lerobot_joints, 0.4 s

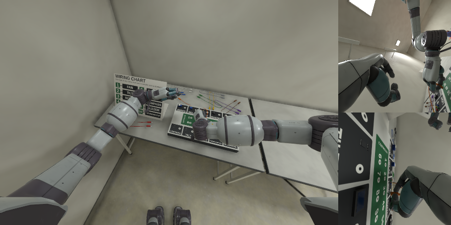R joints 72 49 -104 115 -11 -88 51, 624 -270 82, 38 -72 -58, 91 40 10, 0, tips 25 43 133, 27 69 136, 9 56 79. L joints 45 24 -38 79 141 -60 -119, 689 -59 235, 27 -90 -34, 34 42 -84, 9, tips 24 -37 133, 26 -80 135, 8 -54 93. Torso joints 546. Base. Head 0 51. Camera 134 0 740, 63 0 -78, 0 -100 0
{"right_j1.pos": 72.4, "right_j2.pos": 49.0, "right_j3.pos": -104.1, "right_j4.pos": 115.4, "right_j5.pos": -10.7, "right_j6.pos": -87.9, "right_j7.pos": 51.4, "right_grip.pos": 0, "right_thumb_x.pos": 25.2, "right_thumb_y.pos": 43.4, "right_thumb_z.pos": 133.4, "right_index_x.pos": 27.2, "right_index_y.pos": 69.2, "right_index_z.pos": 135.9, "right_middle_x.pos": 8.6, "right_middle_y.pos": 55.5, "right_middle_z.pos": 78.7, "left_j1.pos": 45.0, "left_j2.pos": 23.9, "left_j3.pos": -38.2, "left_j4.pos": 79.3, "left_j5.pos": 140.6, "left_j6.pos": -60.5, "left_j7.pos": -118.7, "left_grip.pos": 8, "left_thumb_x.pos": 24.3, "left_thumb_y.pos": -37.2, "left_thumb_z.pos": 133.4, "left_index_x.pos": 26.4, "left_index_y.pos": -79.6, "left_index_z.pos": 135.1, "left_middle_x.pos": 8.4, "left_middle_y.pos": -54.4, "left_middle_z.pos": 92.9, "t1.pos": 546.1, "forward.pos": 0.0, "left.pos": 0.0, "turn_left.pos": 0.0, "pan.pos": 0.0, "tilt.pos": 50.9}

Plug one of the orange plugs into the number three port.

{"right_j1.pos": 72.2, "right_j2.pos": 49.0, "right_j3.pos": -105.1, "right_j4.pos": 114.6, "right_j5.pos": -11.8, "right_j6.pos": -86.7, "right_j7.pos": 52.9, "right_grip.pos": 0, "right_thumb_x.pos": 25.9, "right_thumb_y.pos": 48.7, "right_thumb_z.pos": 131.2, "right_index_x.pos": 27.6, "right_index_y.pos": 64.0, "right_index_z.pos": 133.5, "right_middle_x.pos": 8.7, "right_middle_y.pos": 55.3, "right_middle_z.pos": 79.0, "left_j1.pos": 44.9, "left_j2.pos": 23.9, "left_j3.pos": -38.2, "left_j4.pos": 79.2, "left_j5.pos": 140.6, "left_j6.pos": -60.5, "left_j7.pos": -118.7, "left_grip.pos": 8, "left_thumb_x.pos": 24.2, "left_thumb_y.pos": -36.9, "left_thumb_z.pos": 133.5, "left_index_x.pos": 25.9, "left_index_y.pos": -79.5, "left_index_z.pos": 135.2, "left_middle_x.pos": 8.4, "left_middle_y.pos": -54.7, "left_middle_z.pos": 93.2, "t1.pos": 546.6, "forward.pos": 0.0, "left.pos": 0.0, "turn_left.pos": 0.0, "pan.pos": -0.1, "tilt.pos": 50.7}
